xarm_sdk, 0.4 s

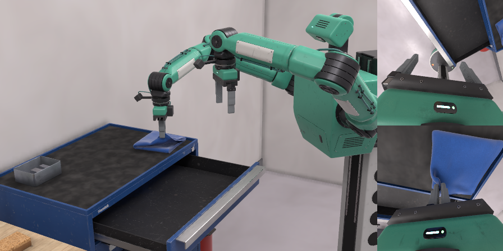R 700 -143 1030, 0 -1 -100, -36 -93 1, 6. L 552 172 1225, 0 0 -100, 0 -100 0, 110. Camera 1049 1663 1702, -23 -92 -33, -97 25 -3
right.set_servo_cartesian([700.2, -142.6, 1030.1, 179.5, 0.0, -20.8])
right.set_gripper_position(47)
left.set_servo_cartesian([551.8, 171.6, 1225.3, -180.0, 0.1, 0.0])
left.set_gripper_position(850)

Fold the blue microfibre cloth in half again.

right.set_servo_cartesian([696.1, -123.0, 1003.2, 179.9, -0.2, -20.9])
right.set_gripper_position(124)
left.set_servo_cartesian([551.9, 172.2, 1225.2, -180.0, 0.1, 0.0])
